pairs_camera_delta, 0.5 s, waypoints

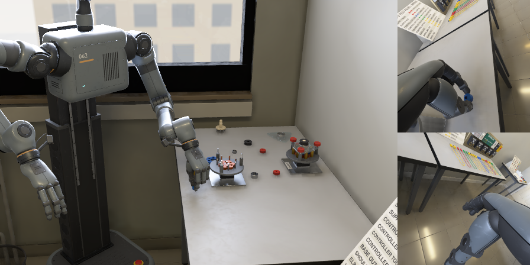R -440 210 1316, -1 92 40, 71 29 -64, 96, tips 17 -13 122, 29 106 123, 6 107 125, -18 107 121. L -12 197 1660, -2 92 40, -58 -33 74, 5, tips 16 -31 124, 25 -60 125, 6 -44 71, -13 -41 63. Base. Camera 883, 1 -92 -40

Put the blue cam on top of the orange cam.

R: position x=+0 y=+0 z=+0 thumb thumb_x=+0 thumb_y=+0 thumb_z=+0 index index_x=+0 index_y=+0 index_z=+0 | L: position x=+37 y=-76 z=+4 rotation rx=-0.1 ry=+27.4 rz=+12.0 grip=-5 thumb thumb_x=+0 thumb_y=-3 thumb_z=-1 index index_x=-1 index_y=+4 index_z=-1 middle middle_x=+0 middle_y=+0 middle_z=+1 ring ring_x=+0 ring_y=+0 ring_z=+0 | base forward=+0 left=+0 turn_left=+0.0
